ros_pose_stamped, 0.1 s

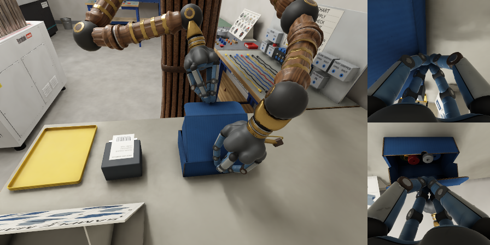R 602 -13 206, 54 23 -81, 47 71 52, 5, tips 0 -14 181, 9 -2 183, 1 11 184, -8 0 183. L 815 3 84, -12 -28 -95, 65 70 -29, 6, tips 0 15 180, 8 3 178, 1 -11 180, -9 2 180. Base. Camera 1145 -182 549, -76 12 -64, 10 99 6
right_pose: {position: {x: 0.6023, y: -0.0128, z: 0.2059}, orientation: {x: 0.317, y: 0.896, z: 0.208, w: 0.229}}
right_gripper: {position: 0.0051}
right_thumb: {thumb_x: 0.0000, thumb_y: -0.0137, thumb_z: 0.1809}
right_index: {index_x: 0.0090, index_y: -0.0019, index_z: 0.1833}
right_middle: {middle_x: 0.0010, middle_y: 0.0110, middle_z: 0.1841}
right_ring: {ring_x: -0.0081, ring_y: -0.0005, ring_z: 0.1830}
left_pose: {position: {x: 0.8146, y: 0.0033, z: 0.0835}, orientation: {x: -0.353, y: -0.923, z: 0.153, w: 0.008}}
left_gripper: {position: 0.0062}
left_thumb: {thumb_x: 0.0000, thumb_y: 0.0151, thumb_z: 0.1797}
left_index: {index_x: 0.0085, index_y: 0.0029, index_z: 0.1783}
left_middle: {middle_x: 0.0006, middle_y: -0.0107, middle_z: 0.1801}
left_ring: {ring_x: -0.0094, ring_y: 0.0020, ring_z: 0.1795}
base: {forward: 0.0000, left: 0.0000, turn_left: 0.000}

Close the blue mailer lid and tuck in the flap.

right_pose: {position: {x: 0.6028, y: -0.0137, z: 0.1846}, orientation: {x: 0.298, y: 0.867, z: 0.241, w: 0.317}}
right_gripper: {position: 0.0000}
right_thumb: {thumb_x: 0.0000, thumb_y: -0.0022, thumb_z: 0.1744}
right_index: {index_x: -0.0075, index_y: 0.0000, index_z: 0.1743}
right_middle: {middle_x: -0.0001, middle_y: -0.0070, middle_z: 0.1741}
right_ring: {ring_x: 0.0079, ring_y: 0.0000, ring_z: 0.1745}
left_pose: {position: {x: 0.8122, y: 0.0025, z: 0.0797}, orientation: {x: -0.350, y: -0.924, z: 0.155, w: 0.008}}
left_gripper: {position: 0.0000}
left_thumb: {thumb_x: 0.0000, thumb_y: 0.0110, thumb_z: 0.1768}
left_index: {index_x: 0.0065, index_y: -0.0015, index_z: 0.1762}
left_middle: {middle_x: 0.0015, middle_y: -0.0039, middle_z: 0.1765}
left_ring: {ring_x: -0.0033, ring_y: 0.0029, ring_z: 0.1765}
base: {forward: 0.0003, left: 0.0000, turn_left: 0.000}
